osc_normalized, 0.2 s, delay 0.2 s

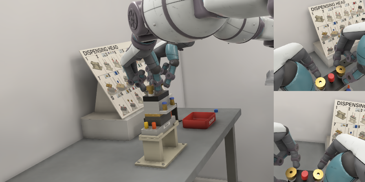R 798 245 231, 3 41 -91, 100 -8 -1, 19, tips 22 30 153, 23 86 155, 9 54 91. L 785 321 231, -3 -40 -92, -100 7 0, 19, tips 21 -31 153, 23 -86 155, 9 -54 90. Camera 199 1113 404, 61 -77 -18, -79 -60 -11

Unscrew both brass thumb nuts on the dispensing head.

[-0.010, 0.001, 0.000, -0.008, -0.002, -0.363, 0.83, 0.001, -0.006, -0.003, 0.000, -0.006, 0.000, 0.000, 0.000, 0.000, 0.008, -0.008, 0.001, -0.002, -0.007, -0.362, 0.87, 0.000, -0.020, -0.002, 0.003, 0.021, 0.000, 0.000, 0.000, 0.000]
